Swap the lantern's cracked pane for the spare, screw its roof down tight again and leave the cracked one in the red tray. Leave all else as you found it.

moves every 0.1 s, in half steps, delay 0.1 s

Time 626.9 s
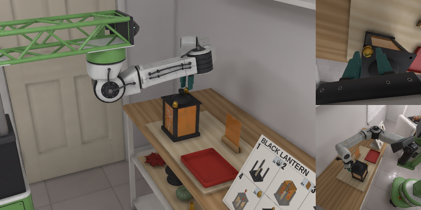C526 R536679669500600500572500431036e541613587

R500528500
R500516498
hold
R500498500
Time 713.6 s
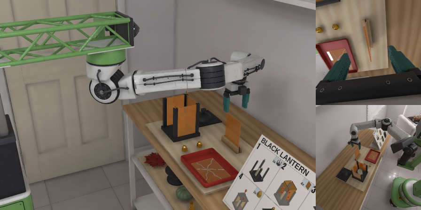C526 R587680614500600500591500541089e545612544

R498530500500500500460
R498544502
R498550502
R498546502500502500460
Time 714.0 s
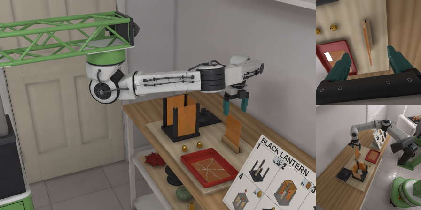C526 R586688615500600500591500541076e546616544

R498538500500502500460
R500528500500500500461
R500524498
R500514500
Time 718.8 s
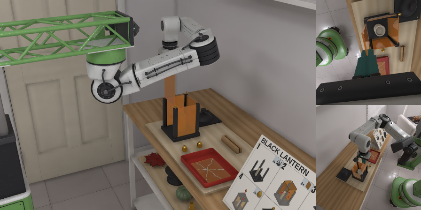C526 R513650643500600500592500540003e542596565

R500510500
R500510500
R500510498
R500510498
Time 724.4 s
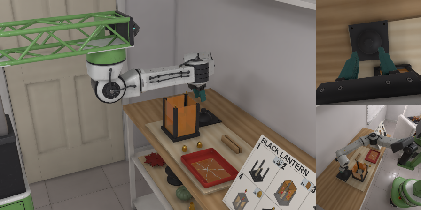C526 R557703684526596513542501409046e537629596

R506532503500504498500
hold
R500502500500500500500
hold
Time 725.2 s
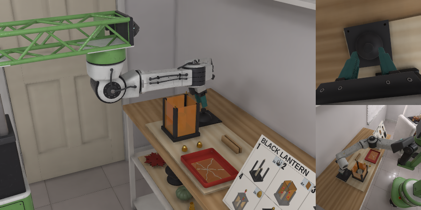C526 R559710684527596512540500408046e536632598

R513544506500500500504
R511538505
R508530503
R504516501
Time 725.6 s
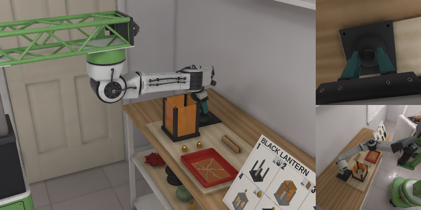C526 R561719686526596511540500408040e534638601

R502504500
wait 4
R500500500500500500460
hold
hold
hold
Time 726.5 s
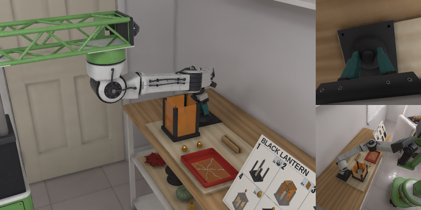C526 R562720686527596511540500408040e533639601

hold
hold
hold
hold
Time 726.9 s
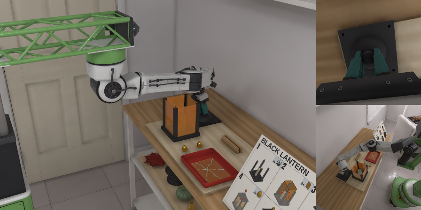C526 R562720686527596511540500408027e533639601

R500488500
R500468500
R500440500
R500414500
R500400500
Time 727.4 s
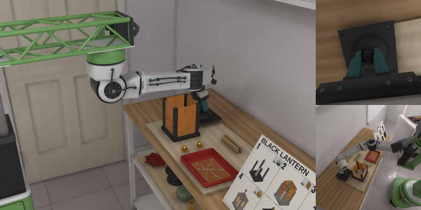C526 R562712686527596511540500408027e535633600

R498394500
R500392500
R500392500
R498392498
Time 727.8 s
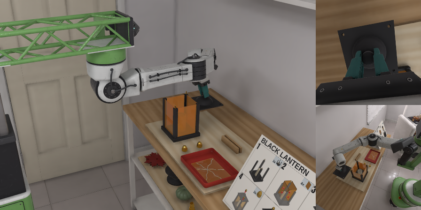C526 R562690686527596511540500408027e537621598

R496394497
R486398486
R472410467
R453430450
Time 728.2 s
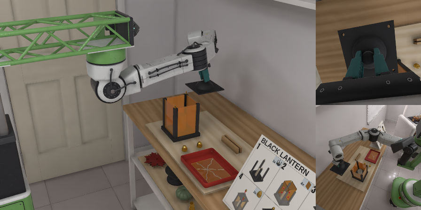C526 R560668683527596511540500408027e537609593

R439458435500498500500e520470435
R430480426
R427496421
R427506421
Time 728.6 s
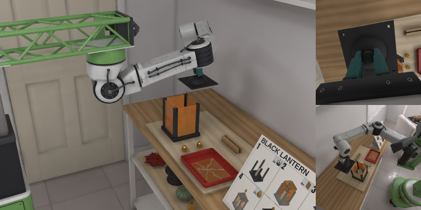C526 R549660672527595512541500409027e540604582

R428514423
R433518430
R442524439
R458530457
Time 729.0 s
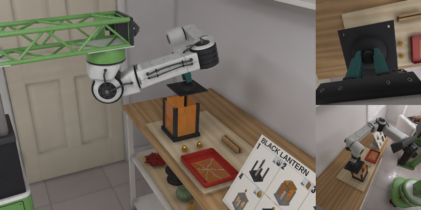C526 R534662655527595512541500409027e543601570

R477534477
R491528491
R498514498
hold
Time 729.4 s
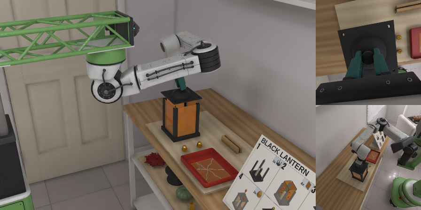C526 R528669649527596512541500409027e544603567

hold
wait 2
R500500500
R500502500
R500502500
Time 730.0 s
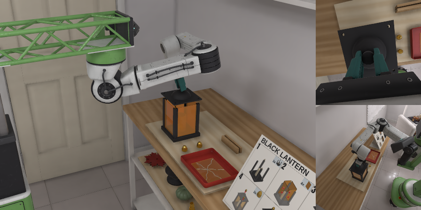C526 R528670649527596512541500409027e544604567

R500504498
R500506498
R500506500
R498508500
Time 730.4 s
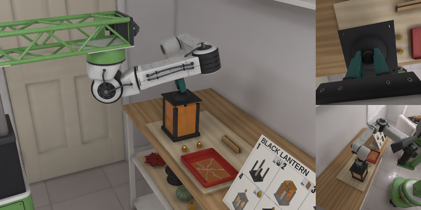C526 R528672649527596512541500409027e544605567

R498510500
R500510500
R500508500
R500508498
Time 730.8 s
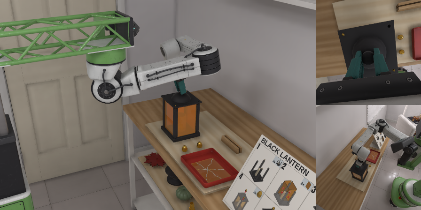C526 R528674649527596512541500409027e544606567

R498508498
hold
hold
R500500500500500500515
hold
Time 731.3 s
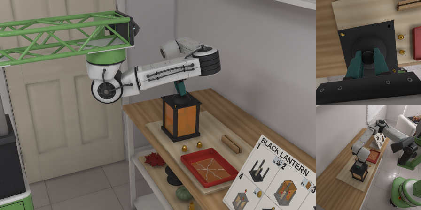C526 R528675649527596512541500409027e544607567

hold
hold
R500500500
hold
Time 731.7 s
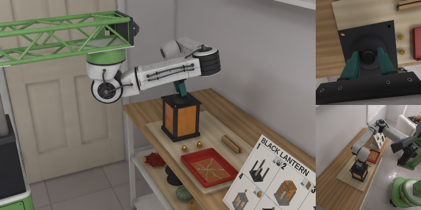C526 R528675649527596512541500409042e544607567

R498494498
R494476497
R489458493
R490446487502500502500
R499448476504500503500
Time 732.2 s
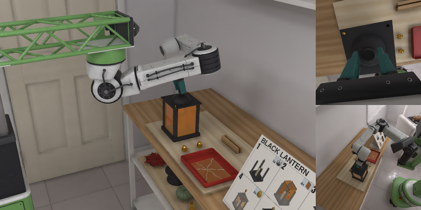C526 R527671649527596512541500409042e544604567

R521468457505498505500
R541490440507498505500
R555508428508500503500
R560520422508500499500
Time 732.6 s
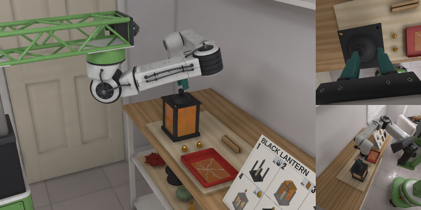C526 R532664638523596517541506409042e544603547

R561534424505500495500
R555550428501500494500
R546568438497502494500
R538582449496502499500
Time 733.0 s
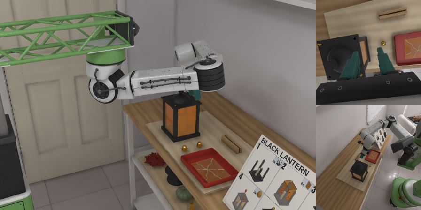C526 R545673623526595519542507409042e542610529

R526594464493500505500
R515602474488500514500
R502606484483500522500
R495604491481502529500
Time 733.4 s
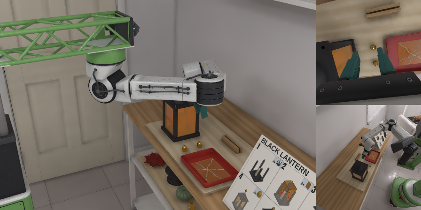C526 R550691616522596514541504409042e542619527

R493598495483502528500
R493586495485500524500
R496564497492500513500
R498542500497500504500
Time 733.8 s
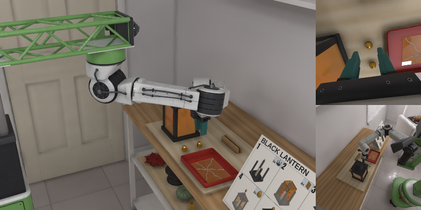C526 R548714614501600501540500408042e544634534

R500518500
R500504500
hold
hold
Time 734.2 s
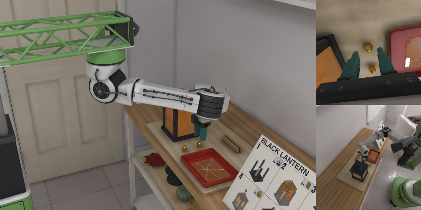C526 R548717614500600500540500408042e544635535

R498518500500500500494
R498536500
R498544500
R500540500500500500504
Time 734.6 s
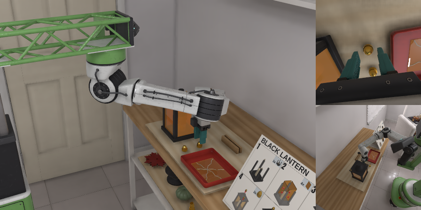C526 R548723614500600500540500408042e544638536

R500536500
R500528500e496522501
R500516500e496518499
hold
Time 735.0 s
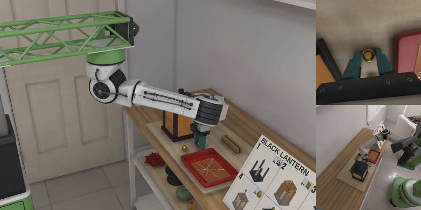C526 R548730614500600500540500408036e543643537

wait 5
R498500500500500500464
hold
hold
hold
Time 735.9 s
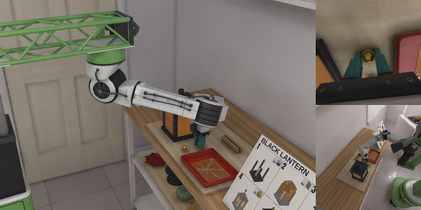C526 R548730614500600500540500408027e543644537

hold
hold
R500488500
R500468500
R502440500503496496500
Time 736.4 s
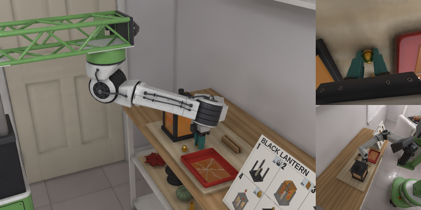C526 R548728614500600500540500408024e543642536

R504414501508490487500
R506398503511484478500
R507392505514478470500
R507390505514474468500
